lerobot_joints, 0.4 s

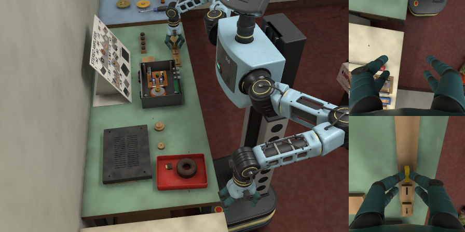R joints 80 125 -110 98 92 -61 161, 159 -627 856, 0 0 -100, -99 15 0, 2, tips 19 -9 130, 19 10 131, -19 26 131, -19 -27 131. L joints 69 126 -74 129 98 -81 3, 245 479 1001, 0 0 -100, -100 2 0, 76, tips 19 46 131, 19 -46 131, -19 -46 131, -19 46 132. Torso joints 720. Base. Camera 561 986 2030, -16 -67 -73, -96 27 -4
{"right_j1.pos": 79.7, "right_j2.pos": 124.5, "right_j3.pos": -109.8, "right_j4.pos": 98.1, "right_j5.pos": 92.2, "right_j6.pos": -61.3, "right_j7.pos": 160.8, "right_grip.pos": 2, "right_thumb_x.pos": 18.5, "right_thumb_y.pos": -8.5, "right_thumb_z.pos": 130.2, "right_index_x.pos": 18.6, "right_index_y.pos": 9.6, "right_index_z.pos": 130.8, "right_middle_x.pos": -18.6, "right_middle_y.pos": 25.6, "right_middle_z.pos": 131.2, "right_ring_x.pos": -18.6, "right_ring_y.pos": -26.6, "right_ring_z.pos": 130.9, "left_j1.pos": 68.6, "left_j2.pos": 126.0, "left_j3.pos": -74.2, "left_j4.pos": 129.5, "left_j5.pos": 98.3, "left_j6.pos": -80.8, "left_j7.pos": 3.1, "left_grip.pos": 68, "left_thumb_x.pos": 18.8, "left_thumb_y.pos": 46.2, "left_thumb_z.pos": 131.1, "left_index_x.pos": 18.6, "left_index_y.pos": -45.7, "left_index_z.pos": 131.1, "left_middle_x.pos": -18.6, "left_middle_y.pos": -46.4, "left_middle_z.pos": 130.9, "left_ring_x.pos": -18.6, "left_ring_y.pos": 45.6, "left_ring_z.pos": 131.5, "t1.pos": 719.9, "forward.pos": 0.0, "left.pos": 0.0, "turn_left.pos": 0.0}

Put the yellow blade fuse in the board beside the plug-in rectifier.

{"right_j1.pos": 79.4, "right_j2.pos": 125.0, "right_j3.pos": -108.8, "right_j4.pos": 98.6, "right_j5.pos": 92.2, "right_j6.pos": -62.1, "right_j7.pos": 161.0, "right_grip.pos": 0, "right_thumb_x.pos": 18.5, "right_thumb_y.pos": 16.9, "right_thumb_z.pos": 115.6, "right_index_x.pos": 18.6, "right_index_y.pos": -30.5, "right_index_z.pos": 98.1, "right_middle_x.pos": -18.6, "right_middle_y.pos": 25.9, "right_middle_z.pos": 131.2, "right_ring_x.pos": -18.6, "right_ring_y.pos": -26.7, "right_ring_z.pos": 130.9, "left_j1.pos": 68.6, "left_j2.pos": 126.0, "left_j3.pos": -74.2, "left_j4.pos": 129.4, "left_j5.pos": 98.3, "left_j6.pos": -80.8, "left_j7.pos": 3.1, "left_grip.pos": 67, "left_thumb_x.pos": 18.8, "left_thumb_y.pos": 45.7, "left_thumb_z.pos": 130.5, "left_index_x.pos": 18.6, "left_index_y.pos": -45.9, "left_index_z.pos": 131.1, "left_middle_x.pos": -18.6, "left_middle_y.pos": -46.2, "left_middle_z.pos": 130.5, "left_ring_x.pos": -18.6, "left_ring_y.pos": 45.7, "left_ring_z.pos": 131.9, "t1.pos": 719.9, "forward.pos": 0.0, "left.pos": -0.1, "turn_left.pos": 0.0}
